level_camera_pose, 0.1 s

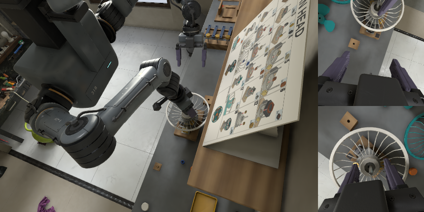R -33 755 410, 24 97 4, 51 -9 -86, 57. L -2 692 596, -10 87 -49, -98 0 20, 94. Base. Camera 907, -18 85 49, 98 20 0
R492689352524597504551491414057 L500673399490587451402500520094 B500500500

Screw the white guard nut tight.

R491688352522597503578484440057
